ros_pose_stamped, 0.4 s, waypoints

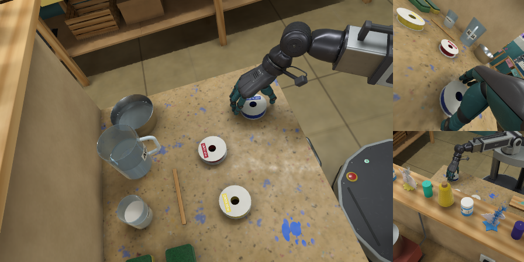R 617 -272 23, 0 0 -100, 100 0 0, 93, tips 15 -10 122, 21 103 119, 4 105 123, -13 106 120, -29 102 98. Camera 764 204 712, 5 -54 -84, -96 20 -18
pose: {position: {x: 0.6165, y: -0.2722, z: 0.0225}, orientation: {x: 0.707, y: 0.708, z: 0.000, w: 0.001}}
gripper: {position: 0.0931}
thumb: {thumb_x: 0.0147, thumb_y: -0.0097, thumb_z: 0.1219}
index: {index_x: 0.0208, index_y: 0.1033, index_z: 0.1191}
middle: {middle_x: 0.0038, middle_y: 0.1049, middle_z: 0.1231}
ring: {ring_x: -0.0128, ring_y: 0.1056, ring_z: 0.1196}
little: {little_x: -0.0285, little_y: 0.1018, little_z: 0.0982}

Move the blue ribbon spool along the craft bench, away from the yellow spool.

pose: {position: {x: 0.6167, y: -0.2720, z: 0.0185}, orientation: {x: 0.704, y: 0.710, z: 0.001, w: 0.001}}
gripper: {position: 0.0705}
thumb: {thumb_x: 0.0148, thumb_y: 0.0064, thumb_z: 0.1220}
index: {index_x: 0.0208, index_y: 0.0892, index_z: 0.1229}
middle: {middle_x: 0.0038, middle_y: 0.0893, middle_z: 0.1231}
ring: {ring_x: -0.0128, ring_y: 0.0902, ring_z: 0.1195}
little: {little_x: -0.0275, little_y: 0.0916, little_z: 0.1031}
